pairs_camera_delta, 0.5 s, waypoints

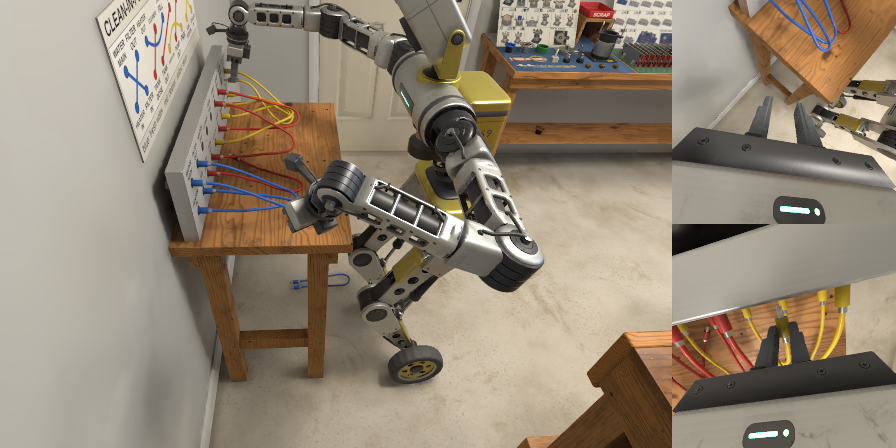R -345 -497 1436, -24 72 66, -7 -69 72, 16. L -67 -4 838, -35 27 90, 83 -36 43, 31. Base. Camera 1590, 4 -73 -69

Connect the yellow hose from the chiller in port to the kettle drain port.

R: position x=-9 y=+3 z=+0 rotation rx=+0.2 ry=+0.0 rz=+0.1 grip=-16 | L: position x=+0 y=+0 z=+0 | base forward=+0 left=+0 turn_left=+0.0
